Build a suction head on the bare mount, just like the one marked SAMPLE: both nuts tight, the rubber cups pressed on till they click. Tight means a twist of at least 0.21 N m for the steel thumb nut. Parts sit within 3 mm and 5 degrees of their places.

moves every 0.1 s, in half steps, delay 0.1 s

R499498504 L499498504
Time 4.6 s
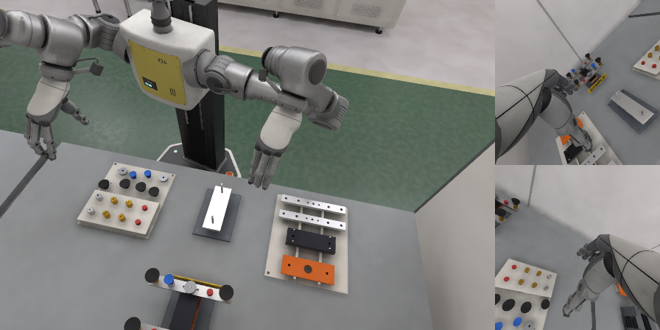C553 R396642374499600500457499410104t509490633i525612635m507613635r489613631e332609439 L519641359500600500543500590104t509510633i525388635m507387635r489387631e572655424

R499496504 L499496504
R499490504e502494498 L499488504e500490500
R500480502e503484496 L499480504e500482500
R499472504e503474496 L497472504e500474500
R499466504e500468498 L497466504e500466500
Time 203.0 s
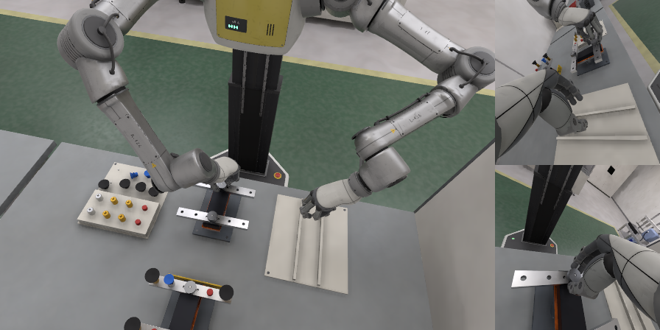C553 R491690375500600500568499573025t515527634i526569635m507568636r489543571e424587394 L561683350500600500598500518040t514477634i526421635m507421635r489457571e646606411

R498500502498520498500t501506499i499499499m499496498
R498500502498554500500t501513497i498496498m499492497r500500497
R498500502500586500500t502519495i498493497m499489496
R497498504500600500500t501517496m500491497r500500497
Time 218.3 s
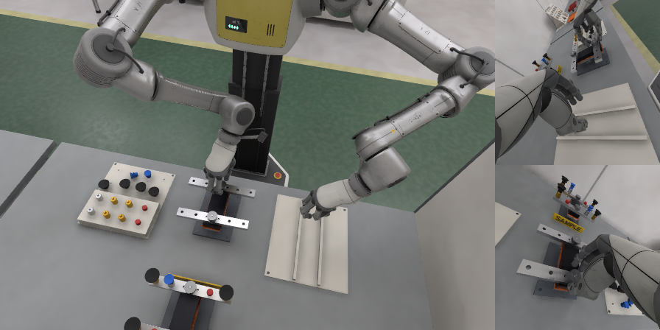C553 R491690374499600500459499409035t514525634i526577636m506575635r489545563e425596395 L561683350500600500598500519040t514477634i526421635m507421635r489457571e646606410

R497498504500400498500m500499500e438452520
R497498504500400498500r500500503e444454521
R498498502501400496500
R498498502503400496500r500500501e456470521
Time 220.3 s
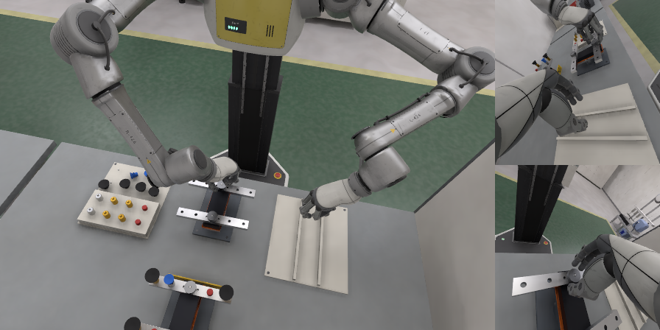C553 R491690375501600500576499565036t514524634i526577636m506577635r489543571e422585395 L561683350500600500598500518040t514477634i526421635m507421635r489457571e646606411

Rt501504500i500494500
R497502504500502500500t501504500i500494499m500495500
Ri500494499m500495500
R497500504500502500500t500501500i499499500m500495500
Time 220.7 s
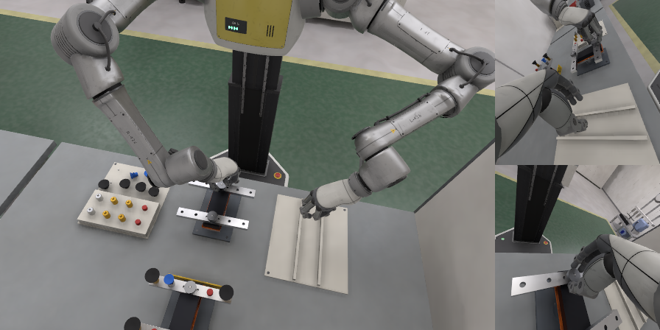C553 R491691375501600500577499564026t515529634i526570636m506571635r489543571e422585395 L561683350500600500598500519040t514477634i526421635m507421635r489457571e646606411

R498498502500504500500t500499500i499500500m500495500
R498498502500506500500m500495500
R498498502500510500500t501511498i499493499m500496498r500500499
R498498502500520500500t502523494i499488497m500490495r500500497
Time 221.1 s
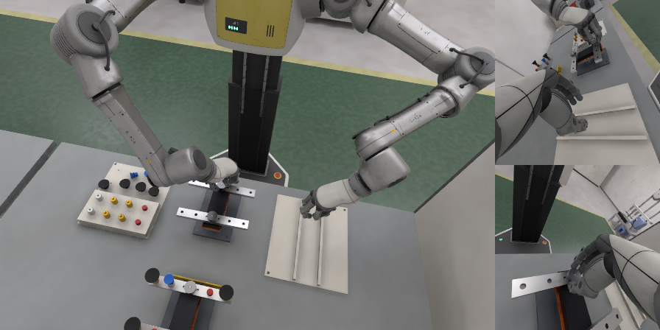C553 R491691375501600500578499562024t515528634i526570636m507567636r489543571e421585395 L561683350500600500598500519040t514477634i526421635m507421635r489457571e646606411

R498498502498552500500t503531489i498484494m499486492
R497500504498584500500t503530489r500500497
R497498506498598498500t503531489i497483494m499485494r500500497
R499498506498602498500t503530488m500486494r500500497
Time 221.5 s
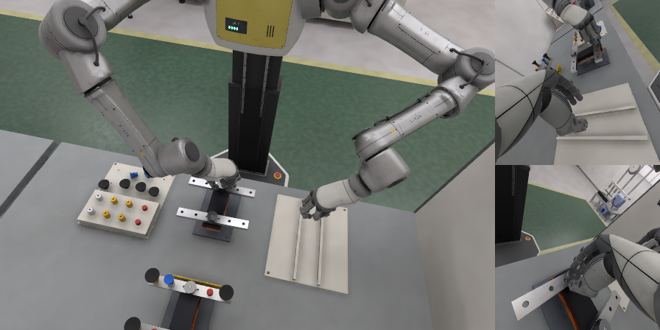C553 R491691374500600500596500529019t515531634i526568635m506565634r489543568e413584398 L561683350500600500598500518040t514477634i526421635m507421635r489457571e646606411

R499498504500602498500t503530488r500500497
R501498504500602500500t503531488m500487494r500501497
R501498506498602500500t503531488r500501497e509498493
R501498506498598500500t503532488r500501497
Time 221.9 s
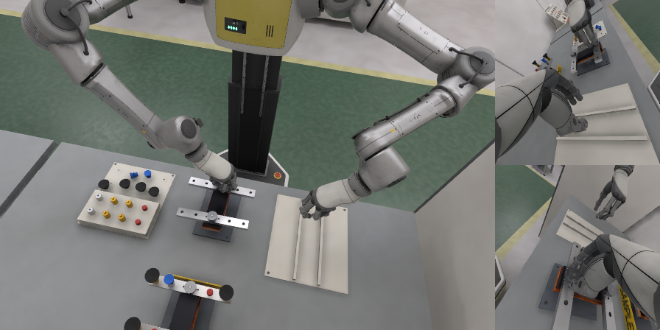C553 R491691374500600500589500454019t515531634i526567635m507565635r489544564e407581401 L560683350500600500598500519040t514477634i526421635m507421635r489457571e646606411

R501498506498588500500t503531488r500501498
R503498507500578500500t503532488e535528484
R503498507500568500500t503532488r500502499
R503498507498558502500t503532488
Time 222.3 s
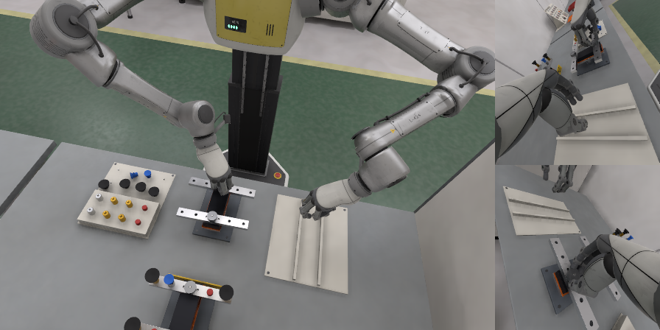C553 R491691374500600500534500406019t515531634i527567635m507565635r489545561e412586399 L560683350500600500598500518040t514477634i526421635m507421635r489457571e646606411

R505500505498550502500t503532488e535524486
R505500505500542502500t503531488
R505498505500526500500t503532488
Rt503532488
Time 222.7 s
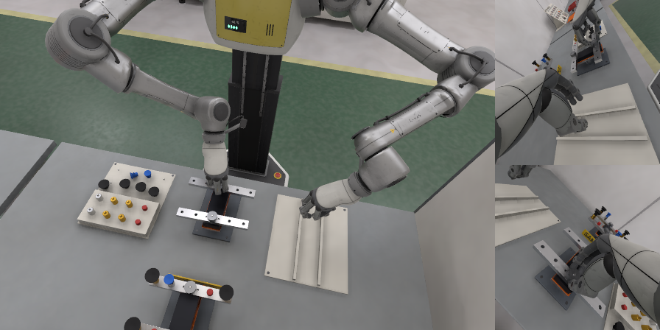C553 R490691375499600499504499400019t515531634i527567635m507565635r489547560e417589397 L560683350500600500598500518040t514477634i526421635m507421635r489457571e646606411

Rt503532488
Rt503532488m499487494
R505500505500504500500t503532488
R506498503500512500500t503532488
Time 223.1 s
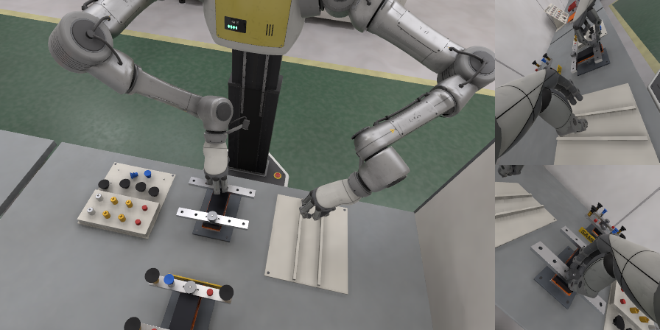C553 R490691375500600499500499400019t515531634i527567635m507565635r489547560e417590397 L560683350500600500598500518040t514477634i526421635m507421635r489457571e646606411

R506498503500524500500t503532488
R506498503500534500500t503532488e526516492
R506498503500538500500t503532488
R506500503500526500500t504532488
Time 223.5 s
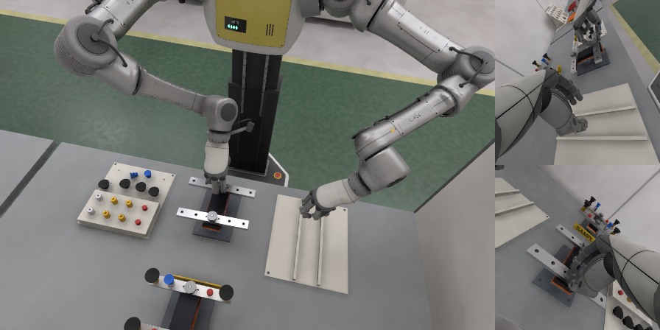C553 R490691375499600500481500402019t515531634i527567635m507566635r489547560e421593396 L560683350500600500598500519040t514477634i526421635m507421635r489457571e646606411

Rt504532488
Rt504532488i496484494
Rt504532488
R506498501498504500500t504532488
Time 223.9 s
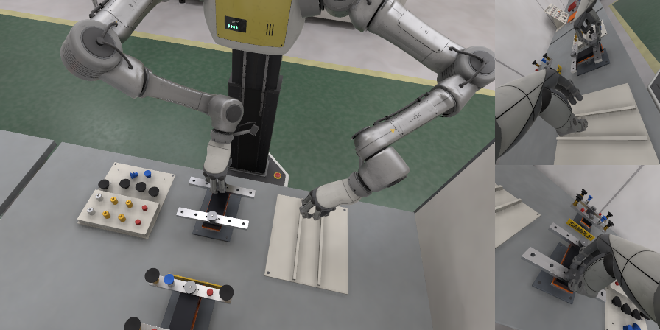C553 R490691375499600500475500403020t515531634i527567635m507566635r489547560e422594396 L560683350500600500598500518040t514477634i526421635m507421635r489457571e646606411

R506498501498514500500t504532488
R506500501500526498500t504532488e519512495
R506500501500536498500t504532488
R506500501500540500500t504532488
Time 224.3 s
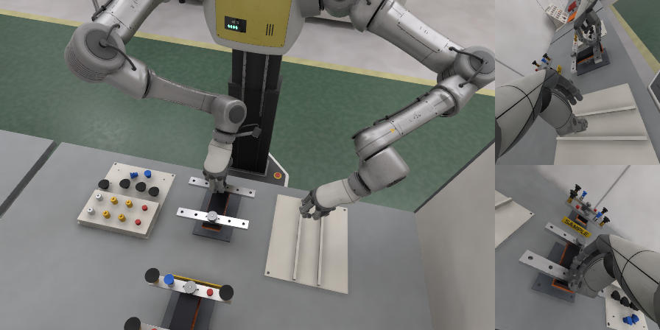C553 R490691375499600500463500407020t515530634i527567635m507566635r489547560e423595395 L560683350500600500598500519040t514477634i526421635m507421635r489457571e646606411

R504500501500528500500t504532488
Rt504532488m499484494
Rt504532488i497486495
Rt504532488i497487495
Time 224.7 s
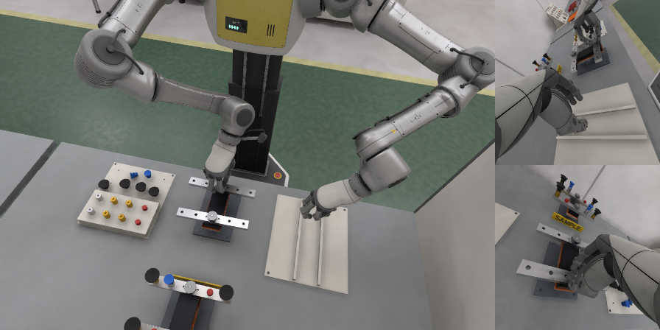C553 R491691374499600500450500414019t515531634i526565635m506568636r489547560e426598395 L561683350500600500598500519040t514477634i526421635m507421635r489457571e646606411

Rt503524492i498490496m500487495
Rt501508498i499496499m500495499
Rt500499500i501500500m501500500
Rm500501500
R499500504t500499500i500501500
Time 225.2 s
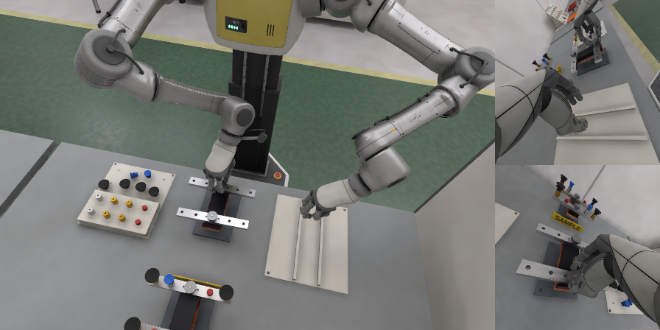C553 R491691374499600500450500414023t515529634i526566635m507569636r489547560e426598395 L561683350500600500598500519040t514477634i526421635m507421635r489457571e646606411

Rm499500500
Rt500497500i499503500m500502500
Rt499495500i499508500m500507499r500499503
Rt499493499i500513499m500511498r500499505
Rt499496500i500510500m500507499r500499506
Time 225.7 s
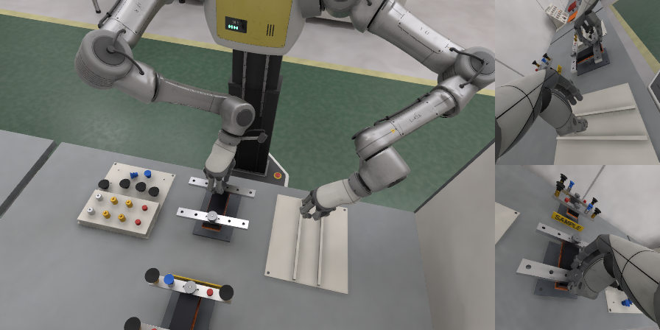C553 R491691375499600500449500414032t514525634i526572635m506575636r489546562e426599395 L561683350500600500598500518040t514477634i526421635m507421635r489457571e646606411

Ri500504500r500499506
Rr500499505
R496494501m501499500r500498504
R486472500500496500500
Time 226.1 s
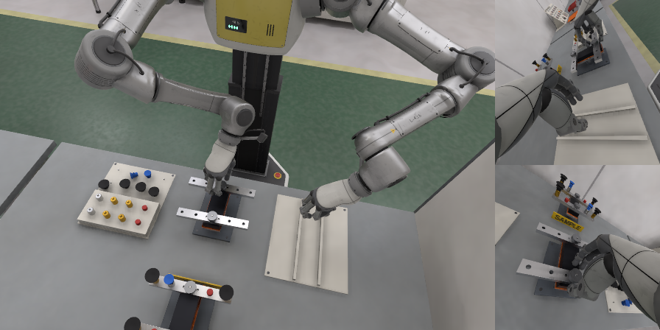C553 R491691375499600500449500414041t514522634i526579635m506580635r489544570e426598395 L561683350500600500598500519040t514477634i526421635m507421635r489457571e646606411

R470454495500492500500e469450503
R441470488500486500500
R414496483500480500500
R395512482500476500500e404476543
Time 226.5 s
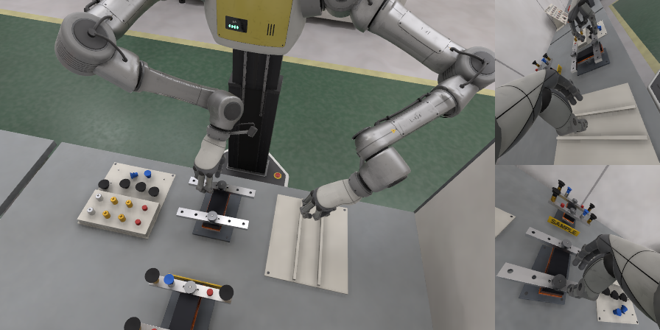C553 R482685372499600500457500410041t514522634i526579635m507579635r489543571e419591396 L561683350500600500598500518040t514477634i526421635m507421635r489457571e646606410

R390514481500476500500e407476549
R394514480498476500500e412478554
R398514481498474498500e417478557 Le496508497
R398514481500474498500e423484558
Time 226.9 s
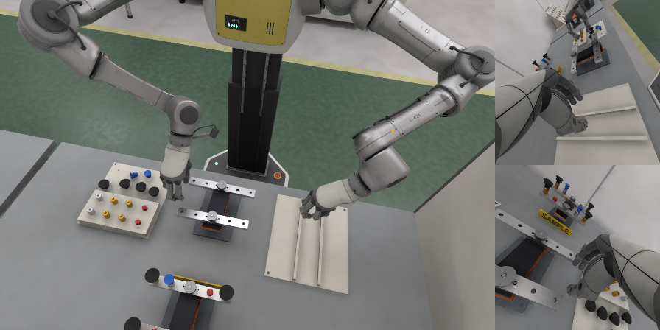C553 R459688367499600499474499403041t514522634i526579635m507579635r489543571e398586407 L560682350500600500598500518040t514477634i526421635m507421635r489457571e646605410

R400512481500476498500e424498566
R400514481500476500500e429508573
R403522484498478500500e445514560
R435536491498486498500
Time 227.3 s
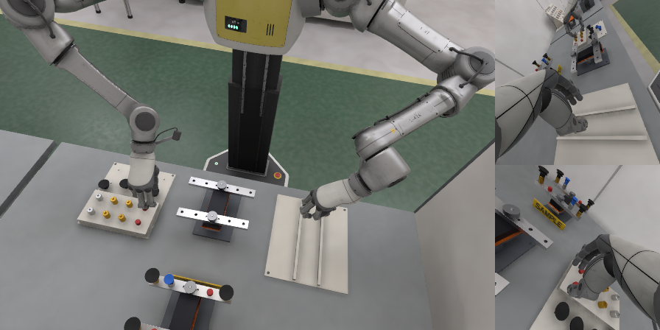C553 R438692363499600500493500400041t514522634i526579635m507579635r489543571e382584421 L561682350500600500598500519040t514477634i526421635m507421635r489457571e646606411

R470544497
R492530499
hold
hold
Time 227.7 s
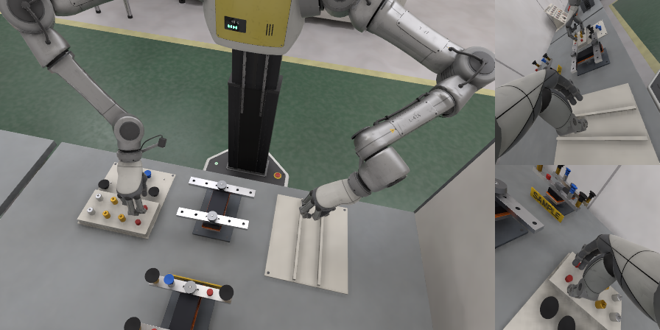C553 R431699362500600500497500400041t514522634i526579635m507579635r489543571e378589426 L560683350500600500598500519040t514477634i526421635m507421635r489457571e646606411

hold
R498516502t500502500i500499500m500499500
R498532500t501505500i500496500m500496500
R498530500t501505500i500496500m500496500
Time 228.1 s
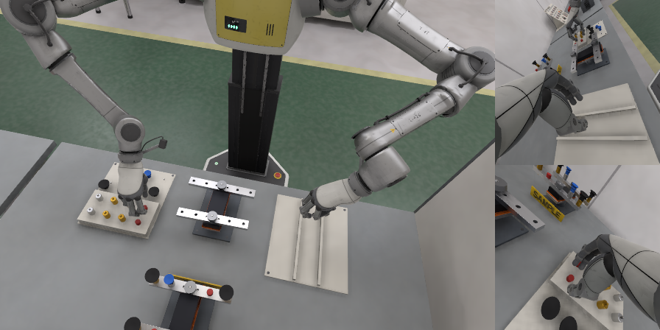C553 R431702362500600500497500400039t514523634i526578635m507579635r489543571e378591426 L560683350500600500598500518040t514477634i526421635m507421635r489457571e646606411

R498518500t501505500i500496500m500496500
R500510500t500503499i500499500m500499500
R500506502t501511498i499495499m499495499r500500498e505504495
Rt500501500i500498500m500498500r500500501e508500491
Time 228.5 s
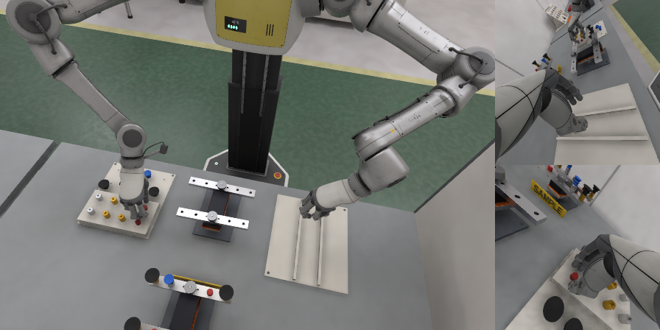C553 R431706361500600500497500400029t515529634i526574635m507574635r489543571e379595426 L560683350500600500598500518040t514477634i526421635m507421635r489457571e646606411

Rt500504500i500498500m500498500r500501500
Rt499495501i500501501m500501501r500500501
R498500502
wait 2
Ri501501500
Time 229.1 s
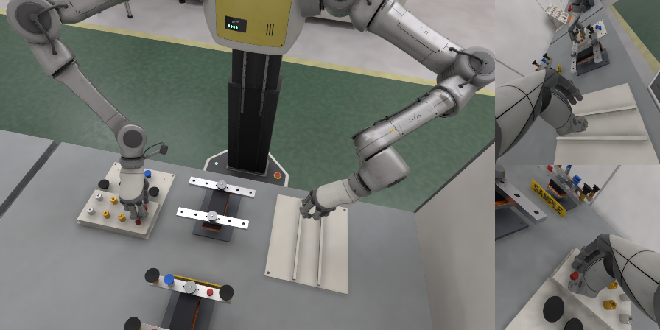C553 R431706361500600499497499400027t515529634i525572636m507573635r489543571e379595425 L560683350500600500598500519040t514477634i526421635m507421635r489457571e646606411

hold
Rt501504500i500496500m500496500
Rt501505500i500495500m500495500
Ri500494500m500495500
Rt501504500i500494500m500495500
R500498502t501504500i500494500m500495500
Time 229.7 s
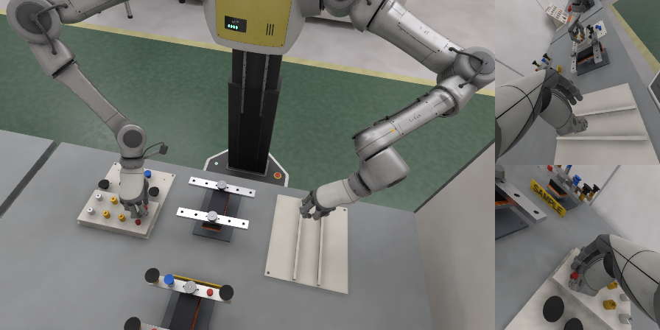C553 R431706361500600499497499400019t516533634i526568636m507568635r489543571e379595425 L560683350500600500598500519040t514477634i526421635m507421635r489457571e646606411

Ri500494500m500495500
R500482502t501504501i500494500m500495500
R502456502t500499500i500494500m500495500
R518440503t500501499i499496499m500499499
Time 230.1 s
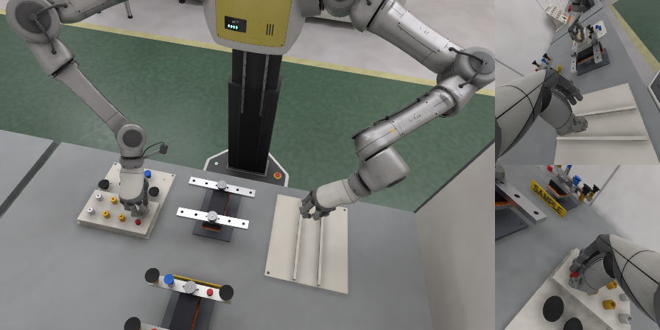C553 R431705361500600499497499400010t516536635i526562636m507563636r489543571e379594425 L560683350500600500598500518040t514477634i526421635m507421635r489457571e646606411

R545442508500498500500t501509497i499497498m500497498r500500499
R571454512t502517495i498496498m500495497r500500497e531474463
R589468513t502520494i498493497m500492497e545484449
R597474514t502518494i498491497m499492496r500500497e552496446
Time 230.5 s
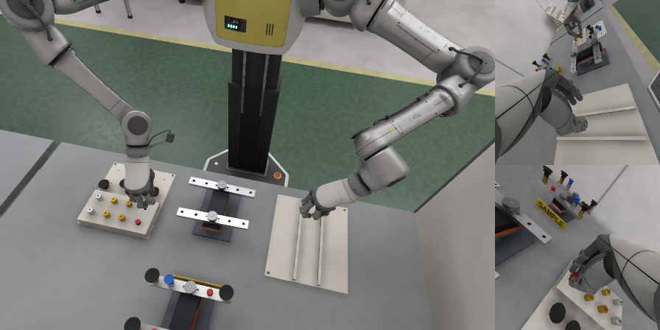C553 R440693362500600499498499400007t516537634i526560636m507561635r489543570e381586422 L560682350500600500598500519040t514477634i526421635m507421635r489457571e646606411

R598472519500498500500t501516495m499491496r500500497e551498452
R596468518t501516495r500500497e557498451
R596472518500498500500t501516494r500500497e566496446
R598474519t501517494m500492496r500501497
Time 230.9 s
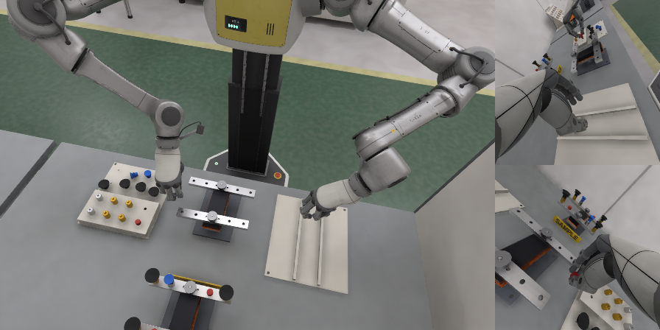C553 R464686366500600499499499400006t517538634i526560636m506561635r490543565e395585409 L561683350500600500598500518040t514477634i526421635m507421635r489457571e646606411

R597472516500498500500t501517494r500501497
R597472516t501516494e577496454
R599472517500498500500t501516494r500501498
R595478516t501516494
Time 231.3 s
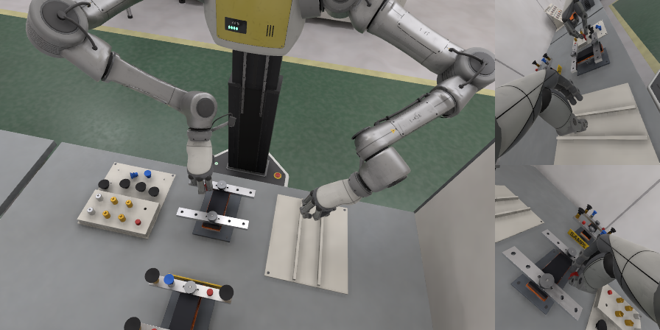C553 R483682369500600499500499400006t517538634i526560636m507561635r489544562e407585401 L561683350500600500598500519040t514477634i526421635m507421635r489457571e646606411

R588488517500498500500t501516494r500501499e581506467
R567506513t501516494r499502499
R535524510500498500500t501516494
R509530506t501516494
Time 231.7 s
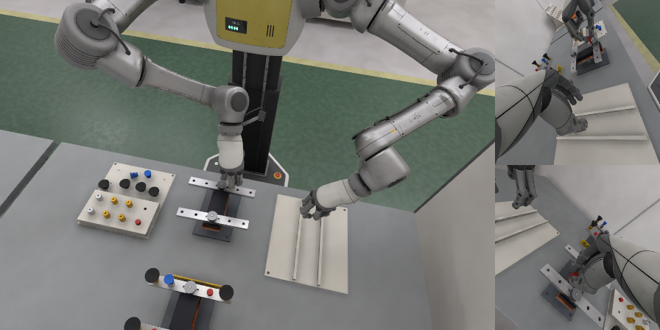C553 R503681372499600500501500400006t517538634i526560636m507561635r489546560e425588394 L561683350500600500598500519040t514477634i526421635m507421635r489457571e646607411

R497524504t501516495
R497514504t501516495
R499506504t500516495
R499502504t500516494
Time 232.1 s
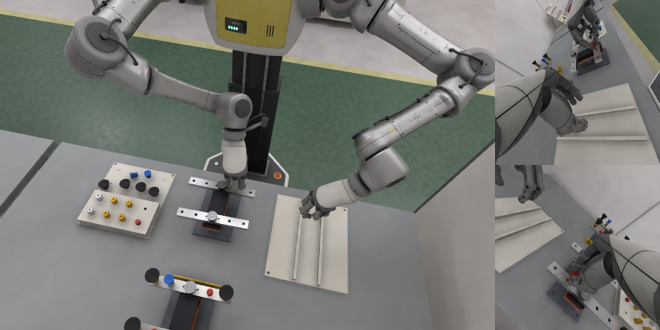C553 R504685372499600500501500400006t517538634i526559636m507561635r488547560e425591394 L560683350500600500598500518040t514477634i526421635m507421635r489457571e646607411

Rt500516494
Rt500516494
Rt500516495
Rt500516495
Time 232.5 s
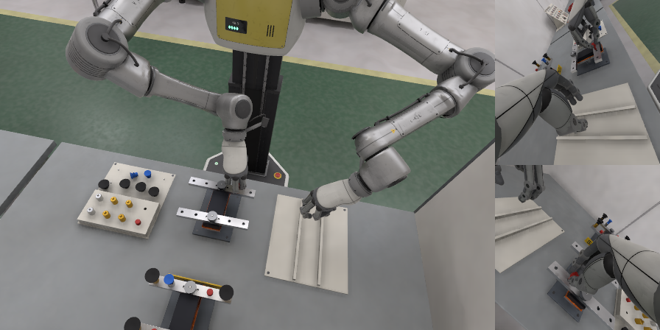C553 R504686372499600499501499400006t517538634i526559636m507561635r488547560e425592394 L561683350500600500598500519040t514477634i526421635m507421635r489457571e646607411

Rt500516495
Rt500516494
R497498504t500516494
Rt500516494
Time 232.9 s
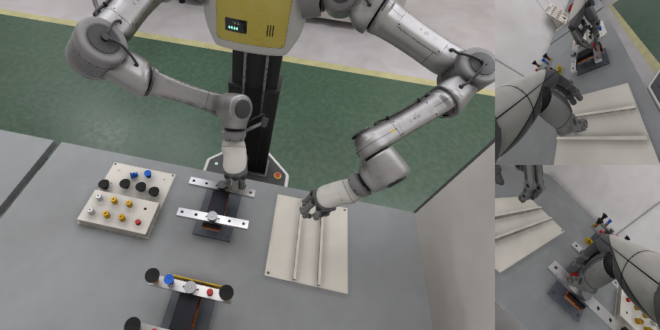C553 R504686372500600499501499400006t517538634i526559636m507561635r488547560e425592394 L561683350500600500598500518040t514477634i526421635m507421635r489457571e646607411

Rt500516495
Rt500516495
Rt500516495
Rt500516494
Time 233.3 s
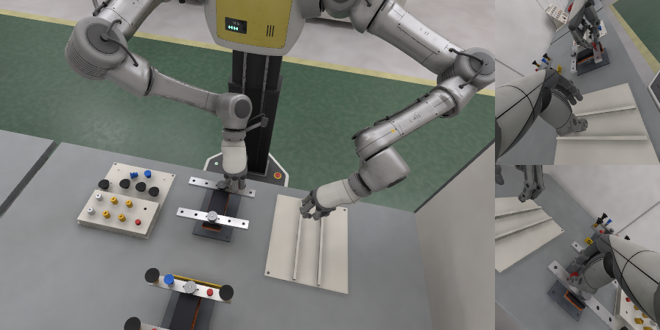C553 R503685372500600499501499400006t517538634i526559636m507561635r488547560e425592394 L561683350500600500598500519040t514477634i526421635m507421635r489457571e646607411

R497500504495500495500t500516494
R497502504489500490500t500516494
R495504503t500516495e491518507
R497506504t500516495e498504502
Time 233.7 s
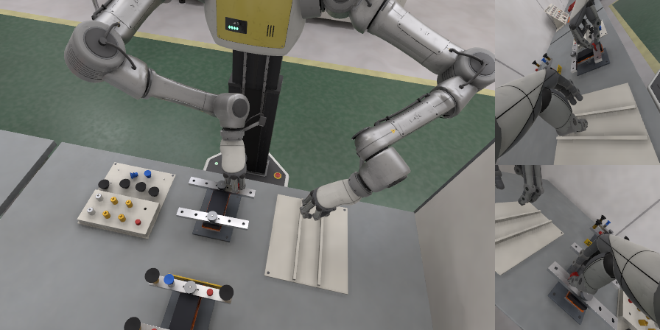C553 R504686372504600495501495400006t517538634i526559636m507561635r488547560e423594395 L561683350500600500598500519040t514477634i526421635m507421635r489457571e646607411

R499508504t500516495e504508501
R501508504t500516495e502508500
R500504502t500516494e502506500
Rt499516494e502504500
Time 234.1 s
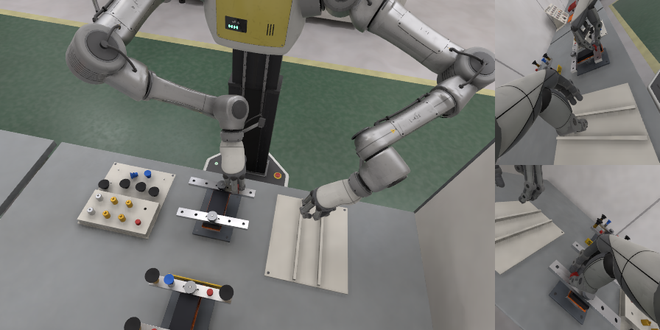C553 R504688373504600495501495400006t517538634i526559636m507561635r488547560e423596395 L561683350500600500598500519040t514477634i526421635m507421635r489457571e646606411

Rt499516494
Rt499516495
R499500504498500498500t499516495
R497504504t499516495
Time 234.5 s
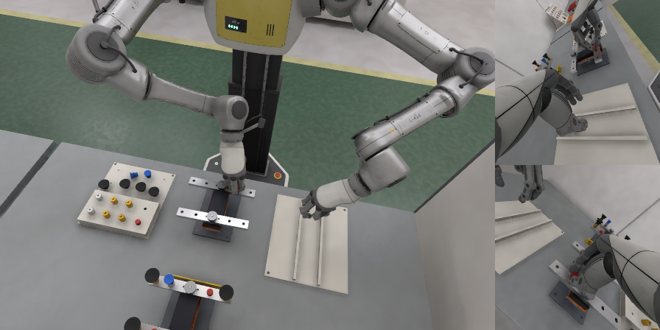C553 R504688372504600495501495400006t517538634i526559636m507561635r488547560e423596395 L561683350500600500598500518040t514477634i526421635m507421635r489457571e646606411

R497510504498500498500t499516495
R497512504t499516495e504510501
R499512504498500498500t499516495e504510501
R500506502t499516494
